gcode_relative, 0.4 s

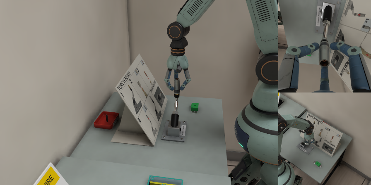R 308 -160 198, 0 0 -100, 83 -55 0, 32, tips 0 -23 146, 21 12 146, -21 12 147. Base. Camera 466 945 722, 1 -90 -44, -100 1 -4

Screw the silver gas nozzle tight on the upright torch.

G91 G1 X-0.2 Y0.3 Z0.1 A0.0 B0.4 C51.8 S31.4
